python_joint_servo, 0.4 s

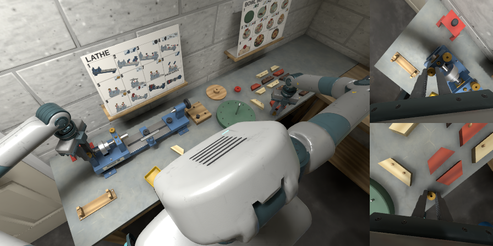R joints 73 94 -108 79 -81 56 -148, 329 -785 19, 0 1 -100, -77 -64 -1, 23. L joints 85 43 -86 112 87 -92 122, 558 208 198, -1 0 -100, 80 -60 -1, 24. Torso joints 808. Base. Camera 49 83 926, 47 -34 -82, -57 -82 1
right.servo_j([1.282, 1.644, -1.893, 1.386, -1.413, 0.974, -2.582])
right.gripper.move(0.023)
left.servo_j([1.488, 0.758, -1.501, 1.953, 1.526, -1.606, 2.125])
left.gripper.move(0.024)
torso.move(0.808)
base.move(0.000, 0.000, 0.000)

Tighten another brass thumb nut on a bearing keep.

right.servo_j([1.282, 1.643, -1.894, 1.385, -1.411, 0.973, -2.583])
right.gripper.move(0.000)
left.servo_j([1.492, 0.761, -1.508, 1.956, 1.524, -1.597, 1.120])
left.gripper.move(0.000)
torso.move(0.809)
